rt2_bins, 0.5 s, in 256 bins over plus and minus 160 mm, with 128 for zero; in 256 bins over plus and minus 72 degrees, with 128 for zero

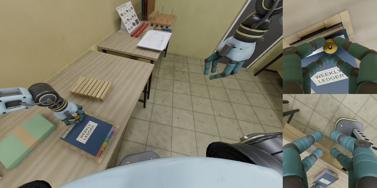R 359 -346 316, 0 0 -100, -99 -17 0, 12, tips 18 -21 131, 19 8 131, -19 8 131, -19 -21 131. L 386 298 74, 0 0 -100, 59 -81 0, 13, tips 20 15 126, 19 -15 128, -19 -8 130, -19 8 130. Base. Camera 130 -8 569, 58 -11 -81, -18 -98 0

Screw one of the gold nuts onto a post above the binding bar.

0 128 127 128 128 128 128 226 128 128 128 128 128 128 128 128 128 128 128 128 128 127 128 128 128 128 174 127 134 130 128 117 128 128 117 129 128 139 129 128 128 128
